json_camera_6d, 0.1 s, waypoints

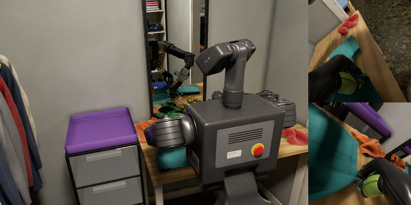R 273 145 1471, -3 92 40, -100 -6 7, 0, tips 16 43 122, 21 57 125, 5 56 125, -13 51 122, -28 54 109. L 384 228 1227, 1 93 38, -92 16 -36, 0, tips 16 -45 122, 19 -59 125, 4 -59 125, -13 -54 122, -27 -55 109. Base. Camera 1580, -6 -92 -40
{"right": {"position": [0.273, 0.145, 1.471], "rotation": [-0.085, 0.399, -0.913, -0.996, -0.058, 0.067], "gripper": 0.000, "thumb": [0.016, 0.043, 0.122], "index": [0.021, 0.057, 0.125], "middle": [0.005, 0.056, 0.125], "ring": [-0.013, 0.051, 0.122], "little": [-0.028, 0.054, 0.109]}, "left": {"position": [0.384, 0.228, 1.227], "rotation": [0.393, 0.343, -0.853, -0.919, 0.159, -0.360], "gripper": 0.000, "thumb": [0.016, -0.045, 0.122], "index": [0.019, -0.059, 0.125], "middle": [0.004, -0.059, 0.125], "ring": [-0.013, -0.054, 0.122], "little": [-0.027, -0.055, 0.109]}, "base": [0.000, 0.000, 0.000]}

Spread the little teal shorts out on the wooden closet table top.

{"right": {"position": [0.262, 0.134, 1.463], "rotation": [-0.094, 0.406, -0.909, -0.995, -0.065, 0.074], "gripper": 0.000, "thumb": [0.019, 0.071, 0.107], "index": [0.020, 0.039, 0.117], "middle": [0.005, 0.049, 0.121], "ring": [-0.013, 0.052, 0.122], "little": [-0.028, 0.054, 0.109]}, "left": {"position": [0.367, 0.209, 1.216], "rotation": [0.393, 0.343, -0.853, -0.919, 0.159, -0.360], "gripper": 0.000, "thumb": [0.020, -0.070, 0.108], "index": [0.020, -0.040, 0.118], "middle": [0.005, -0.051, 0.121], "ring": [-0.012, -0.054, 0.122], "little": [-0.027, -0.055, 0.109]}, "base": [0.000, 0.000, 0.000]}
